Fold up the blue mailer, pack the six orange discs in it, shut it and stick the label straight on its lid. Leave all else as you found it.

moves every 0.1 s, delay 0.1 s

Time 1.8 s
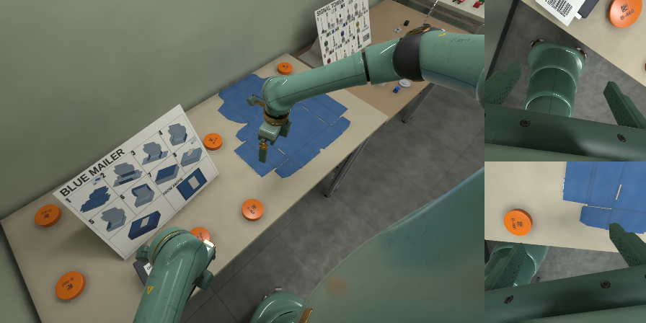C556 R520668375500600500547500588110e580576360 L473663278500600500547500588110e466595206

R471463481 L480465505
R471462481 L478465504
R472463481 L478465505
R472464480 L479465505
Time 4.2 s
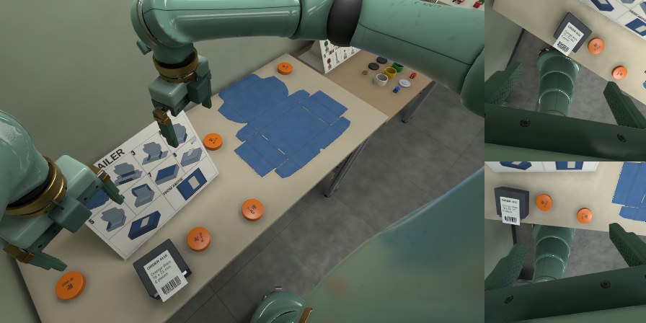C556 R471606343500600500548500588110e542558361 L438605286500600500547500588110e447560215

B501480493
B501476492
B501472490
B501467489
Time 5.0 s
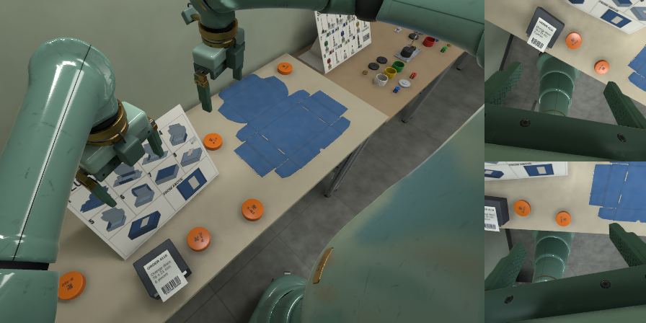C556 R488606368500600500552500585110e559558382 L452605314500600500552500585110e456560242

B502450483
B502448482
B502447481
B502445481
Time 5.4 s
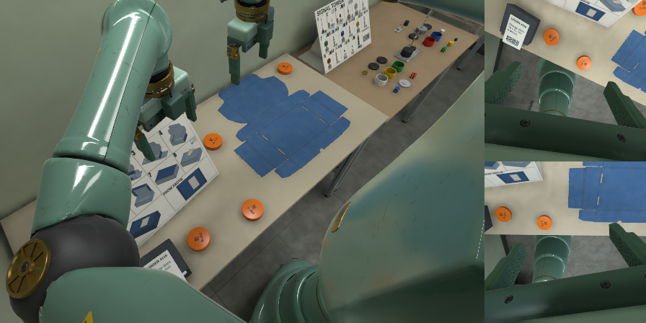C556 R504606390500600500557500582110e576558400 L465605337500600500556500583110e466560265

B502443481
B503442480
B503442480
B502443480
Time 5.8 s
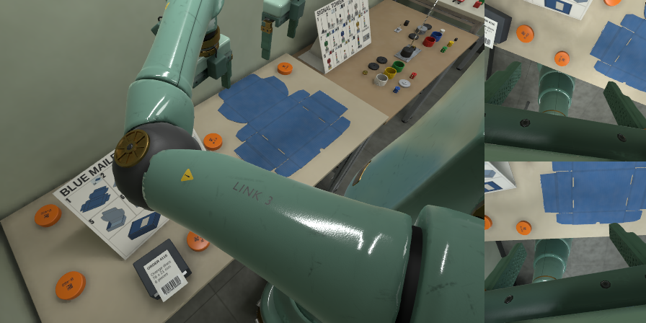C556 R526606416500600500562500579110e601558425 L484604367500600500562500579110e482560298

B502444480
B502444481
B502445482
B502448482
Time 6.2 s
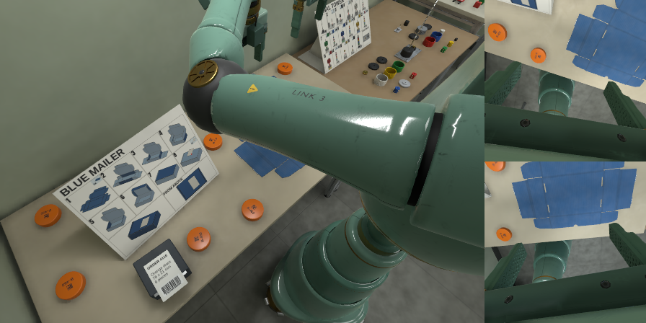C556 R545606436500600500566500575110e617558438 L500605388500600500566500575110e493560317

B502450482
B502452483
B502455485
B502459486
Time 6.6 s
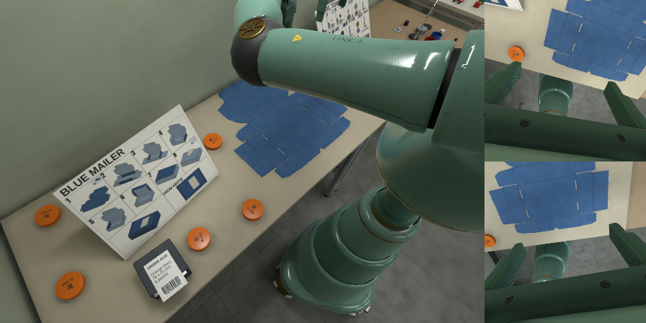C556 R567606458500600500570500571110e641558457 L520605413500600499570500572110e510560343

B502462487
B502466488
B501470489
B501474491
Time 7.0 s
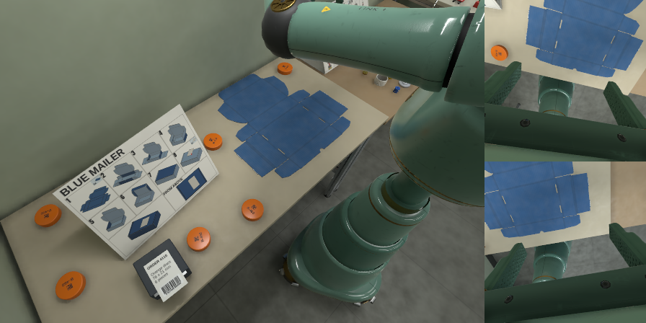C556 R581606470500600500572501569110e653558465 L532605426500600499572500569110e518560355

B501479493
B501484494
B501489496
B500493498
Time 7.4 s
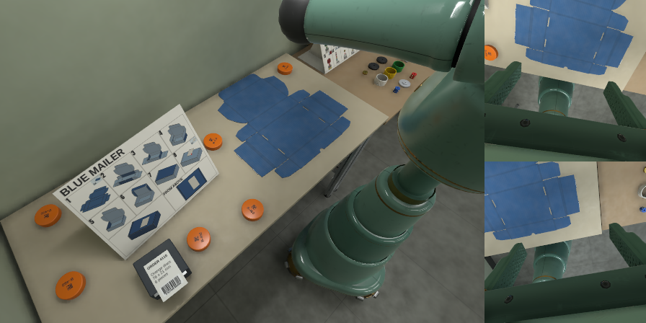C556 R590606477500600500574501567110e662558471 L540604435500600499574501567110e524560364

hold
hold
hold
hold
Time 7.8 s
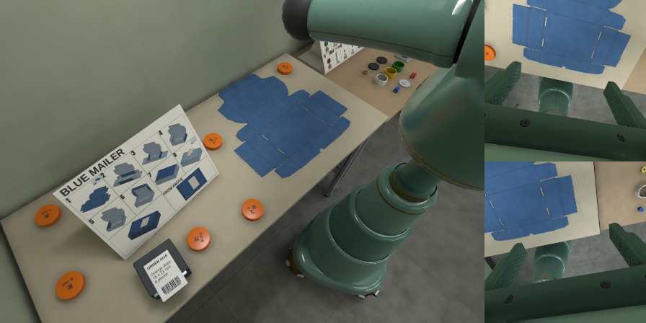C556 R592606478500600500574500567110e664558472 L542604436500600500574500567110e526560366

hold
hold
hold
hold
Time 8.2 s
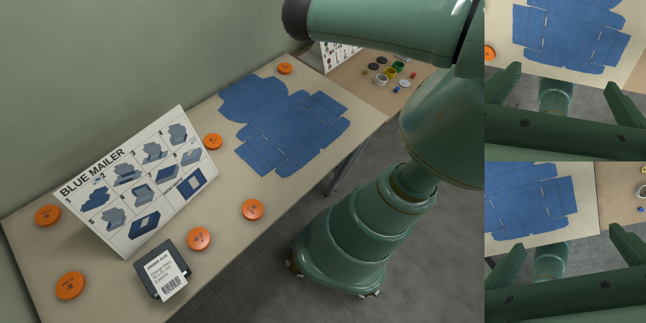C556 R592606478500600500574500567110e664558472 L542605436500600500574500567110e526560366

R500500499 L500500499
R500503500e500500501 L500503500e499500500
R500507500e501502502 L500507500e497501500
R501511500e501505502 L500511500e496504500
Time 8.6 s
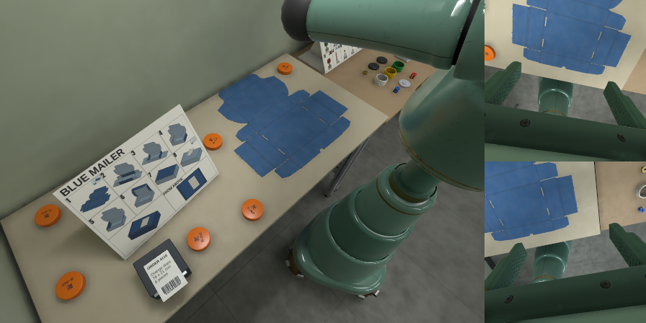C556 R592607478500600500574500567110e664558472 L542606436500600500574500567110e526560366

R500515499e501509502 L501515499e497508500
R500519499e500513501 L501519499e497512500
R500522500e500517501 L500522500e497515500
R501526500e501520501 L500526500e498519500
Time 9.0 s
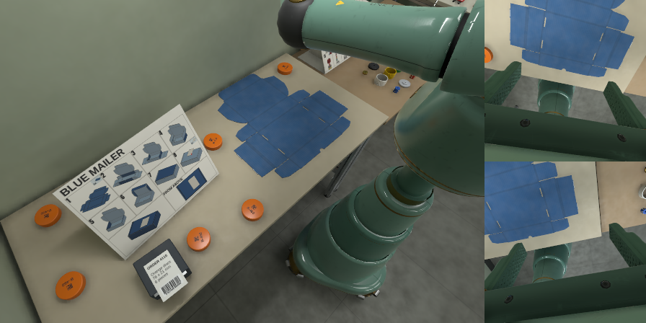C556 R592614478500600500574500567110e664562473 L542613436500600500574500567110e524563366

R500523500e501518501 L500523499e498518500
R500520500e500516501 L500520499e498516500
R500516499e500515502 L500515499e498514501
R501518499e500517502 L500519500e498516501
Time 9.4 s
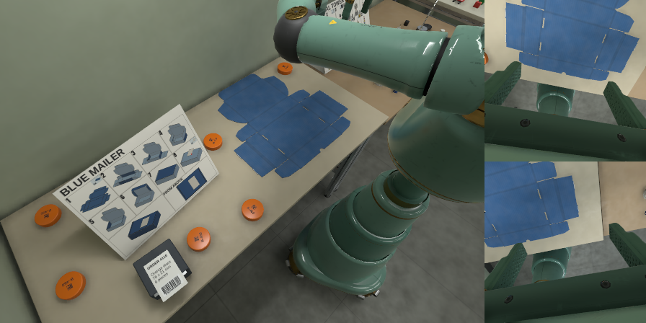C556 R592624478500600500574500567110e664569473 L542623436500600499574500567110e523571366

R501519500e500518502 L501520500e498517501
R500521500e500519502 L500521500e498518501
R500520500e500518502 L500519499e497518501
R500521499e500519502 L500521499e497519501
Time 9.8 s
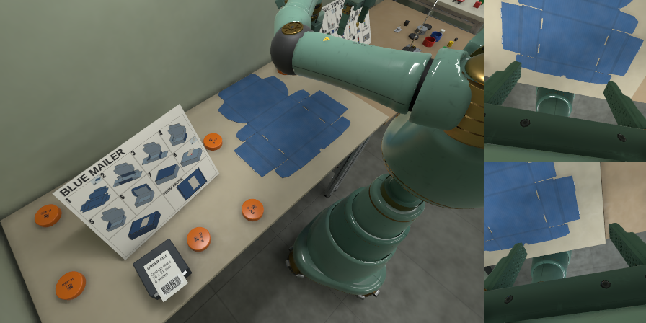C556 R592633478500600500574500567110e664577474 L542631436500600499574500567110e522578366

R500520499e500519502 L500520500e497519501
R500521499e500520502 L500521500e497519501
R501521500e500520502 L501521500e497518501
R501520500e500519502 L501520499e497518501
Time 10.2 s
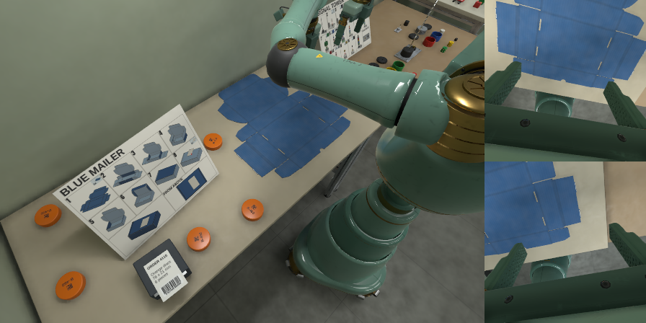C556 R592642478500600500574500567110e664585475 L542640436500600500574500567110e521586366

R500519500e499518502 L500519499e497518501
R500519499e499517502 L500519500e497517501
R500519499e499518503 L500519500e497517502
R500520500e500519503 L500520499e496518502
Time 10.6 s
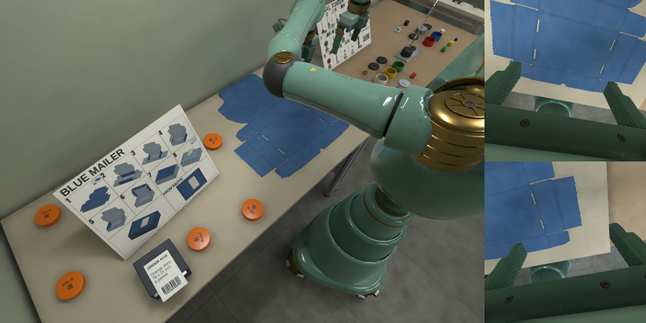C556 R592650478500600500574500567110e664593476 L542649436500600500574500567110e520593367

R501520500e500520503 L500520499e496518501
R500518500e500518503 L500518500e496517502
R500520499e499519503 L501520500e496518502
R500522499e499520503 L500522499e496519502
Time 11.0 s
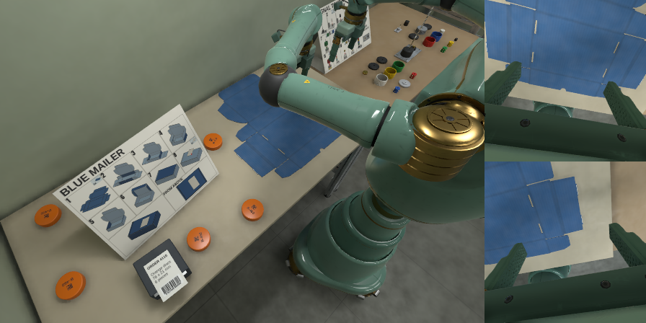C556 R592659478500600500574500567110e664601477 L542657436500600500574500567110e518601367

R500519500e500518503 L500519499e496517502
R500517500e500516504 L500517500e496516502
R501520499e500518504 L501519500e496517503
R501520499e500519504 L501520500e495517502
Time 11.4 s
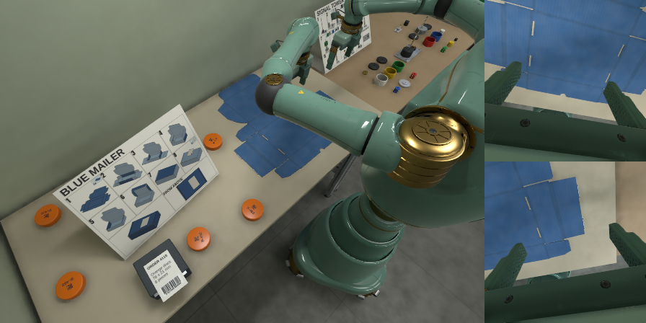C556 R592667478500600500574500567110e664609478 L542666436500600500574500567110e516608368

R500520500e499519504 L500520499e495517502
R500519500e499518504 L500519499e495516502
R500517499e500517504 L500517499e495514503
R501514499e500515505 L501514499e494511503
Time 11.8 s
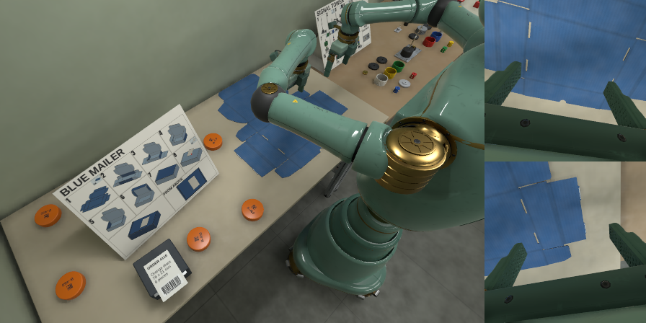C556 R592676478500600500574500567110e664617480 L542674436500600500574500567110e514616369

R501510499e500512505 L500511499e495508503
R500506500e500506503 L500506500e497503502
R500501500 Le499498501
hold
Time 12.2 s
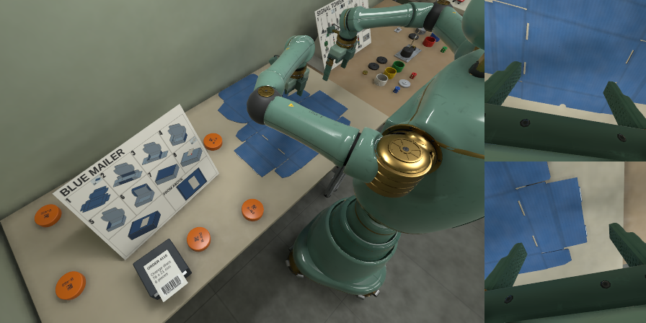C556 R592679479500600500574500567110e664621482 L541678436500600500574500567110e512619370

hold
hold
hold
R508509491500500500460 L496508479500500500460
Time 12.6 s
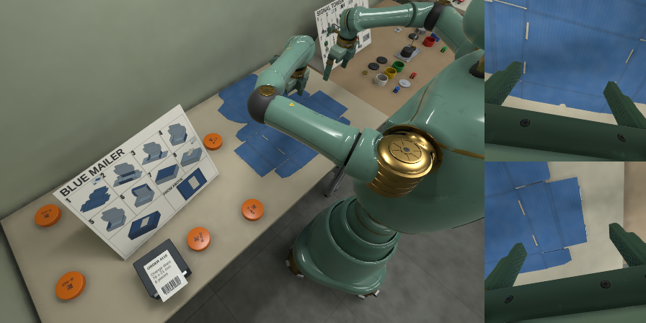C556 R592679478500600500574500567110e664621482 L542678436500600500574500567110e512618370

R517518482500500500460 L491516459500500500460
R520522478500500500460 L488521451500500500460
R520523479500500500460 L488522452500500500460
R521524481500500500460 L488522453499500500460
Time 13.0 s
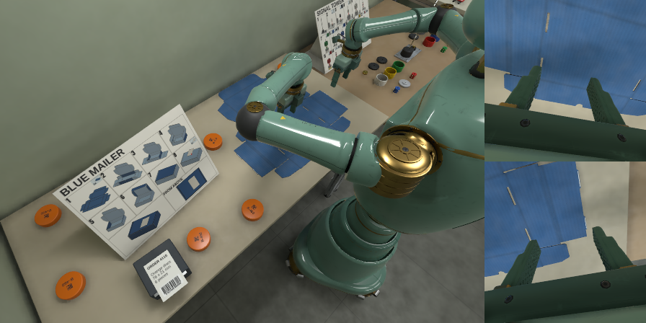C556 R598687471500600500574500567070e669624481 L538685421500600500574500567046e505621359

R521524480500500500460 L489522452499500500469
R521523479 L489521451
R521524479500500500460 L489522450
R519524481500501500463 L489522451
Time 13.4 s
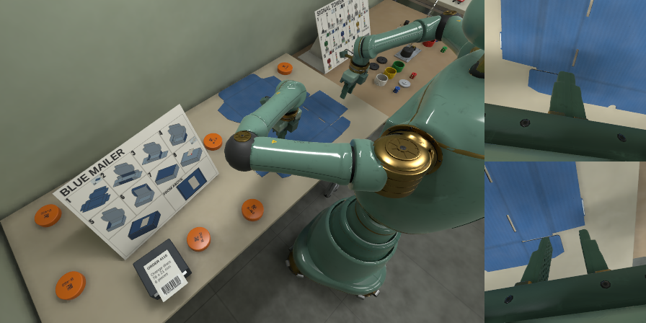C556 R607697463500600500574500567029e676629480 L533694400500600500574500567000e499626340

R517524482 L490523452
R514524484 L491524457
R510525486 L493527463
R505527491 L496531475
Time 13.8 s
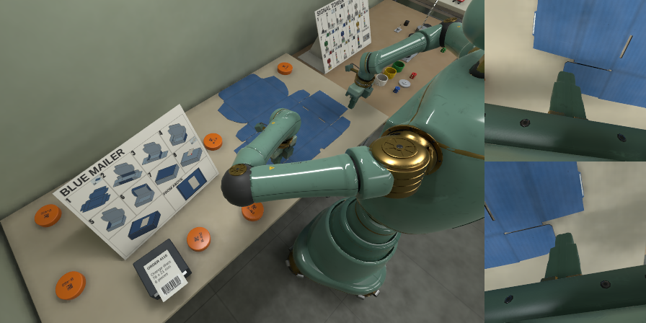C556 R614707456500600500575500566000e681634478 L529704381500600500574500567000e498630320

R501527495 L499534487
R498521497 L502526498
R497513496 L505515503
R495506494 L507506506
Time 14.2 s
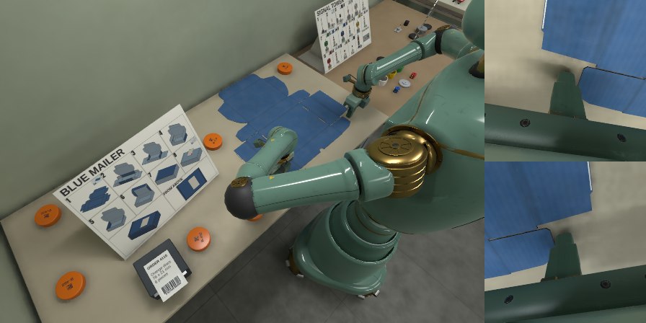C556 R614717454500600500575500566000e680640476 L529716377500600499574501567000e500636315

R494501493 L507501506
R495498495 L505498505
R497494498 L504494504
R497489497 L504489504
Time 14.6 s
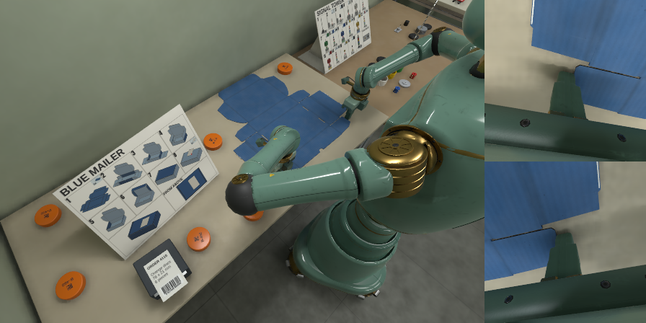C556 R612718452500600501575499566000e677641476 L530717378499600499574502567000e500637318

R497485495 L505484504
R494481493 L507480506
R492479492 L509478507
R488478489 L512478510
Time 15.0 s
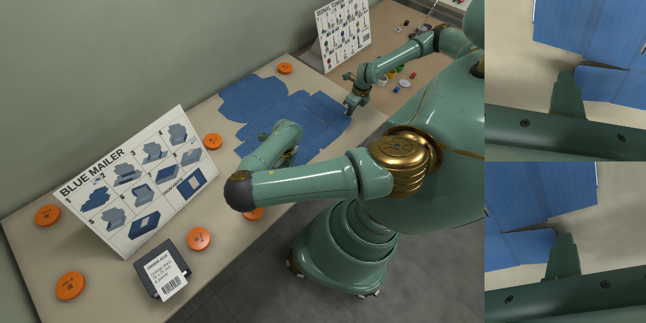C556 R612711451501600501575499566000e677639477 L532710379498600499574502567000e499634319

R489483490 L511483510
R499501499 L500500502
R511520510 L489519492
R514530512 L487530489
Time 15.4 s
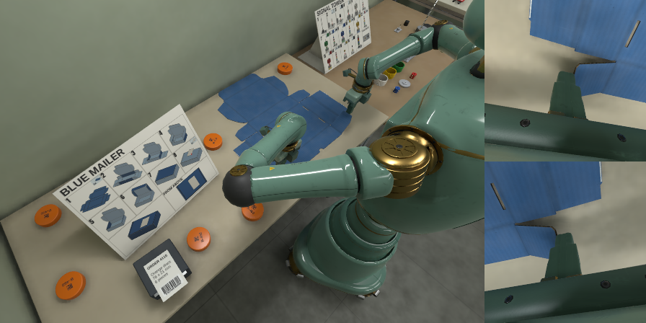C556 R611708450500600501575499566000e674636478 L532706380499600499574502567000e498632321

R511530509 L490530491
R506518505 L495518494
R502506502 L498506497
hold
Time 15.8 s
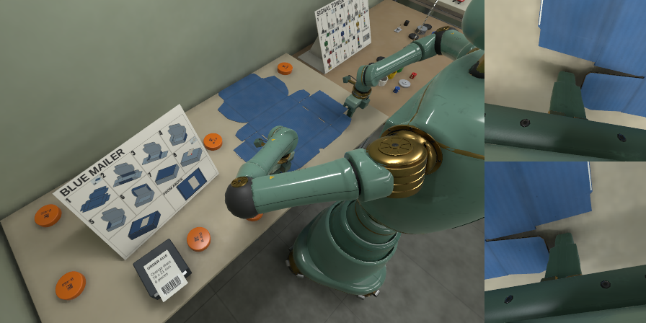C556 R614718454500600500575500567000e680640476 L529716377500600499574501567000e500636315

hold
R496498496 L503498505
R493495493 L505496509
R492490493 L506491509
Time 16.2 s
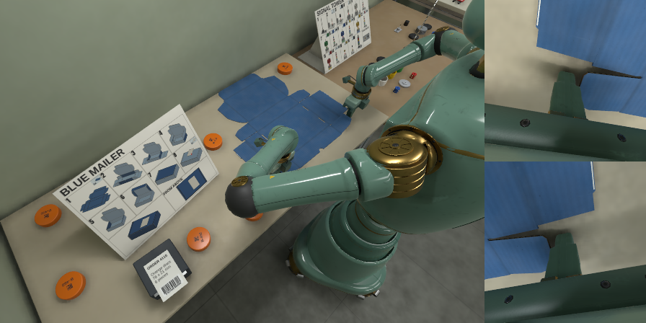C556 R613717453499600500575500566000e679641476 L530716378500600499574501567000e500637316

R493485493 L507486507
R491478490 L511478508
R487473485 L517473513
R478472477 L526472522
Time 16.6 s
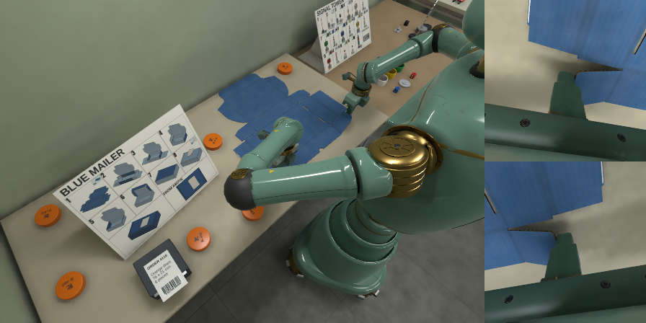C556 R610710450500600501575500566000e676639477 L533708382499600499574501567000e499635320

R469477470499499500500 L534476529
R464489467 L538488532
R463500469 L536499530
R469512473 L531512525
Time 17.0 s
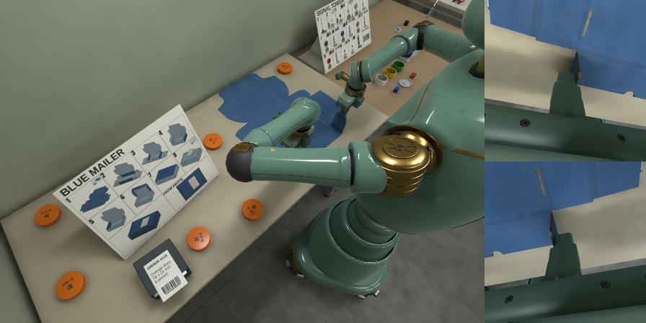C556 R597702438500600500574500567000e659637478 L546701394499600499574501567000e500632336

R475521479 L525522520
R483526485 L517527514
R489527490 L511528510
R495521495 L506522505
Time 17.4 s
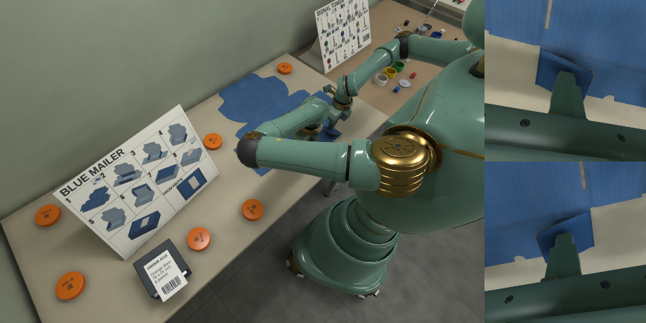C556 R588711430500600500574500567000e645644474 L555710402499600499574501567000e506639350

R499513498 L502513502
R500506500 L500506500
R500501500 L500501499
R500483501 L500483499
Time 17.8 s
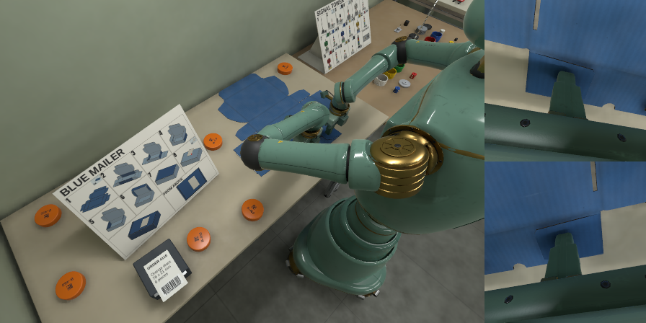C556 R587716429500600500574500567000e644648471 L557714403499600500574501567000e508643351

R500465505 L497464499
R497460517 L483460505
R494469531 L469470511
R492488544 L456489515
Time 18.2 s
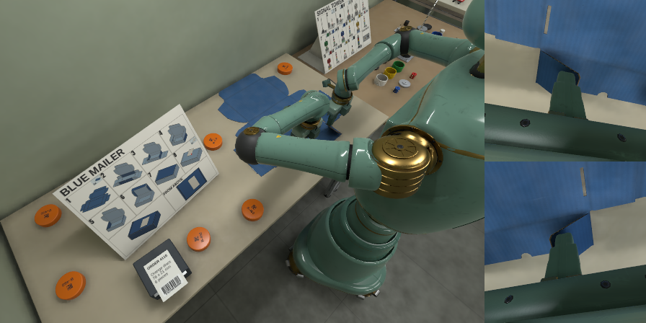C556 R586703434499600500574500567000e644640475 L552702404500600500574500567000e505635351

R492504551 L449504515
R495513554 L447513513
R497516556 L446515512
R496517556 L445516512
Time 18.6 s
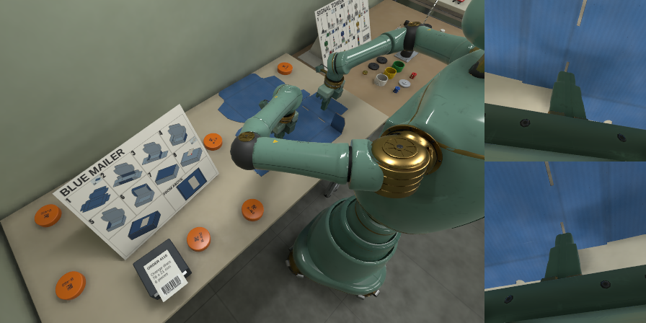C556 R583705455500600499574500567000e650638477 L531704410500600499574501567000e502633345

R495517555 L445516512
R494517554 L445516512
R494517553 L445516513
R495516554 L447518513
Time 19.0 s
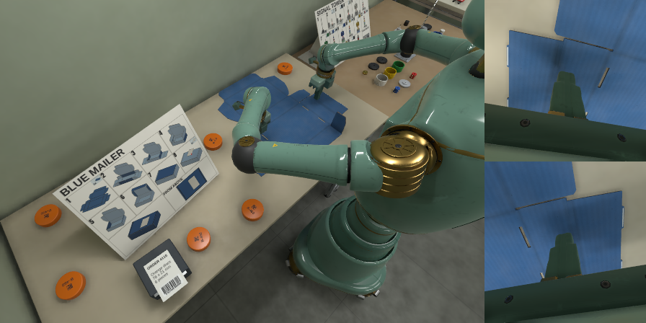C556 R580712479500600499574501567000e651640476 L507710415500600499574500567000e503636345

R496515551 L452517513
R495512531 L471513510
R493508508 L492508507
R491503496 L505503506
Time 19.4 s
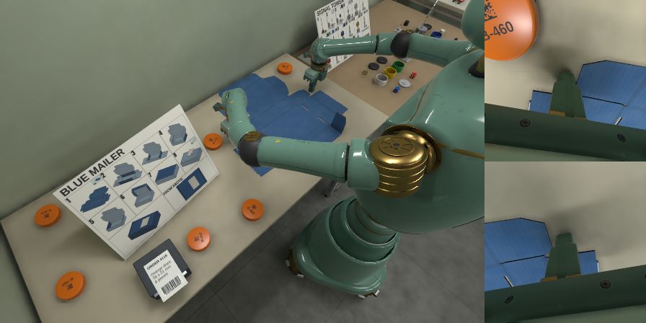C556 R578718495500600499574501567000e645643474 L492717420501600499574500567000e507640352

R491502494 L508501507
R493499496 L507498506500501500500
R496495498 L505495504
R496489497 L505489504
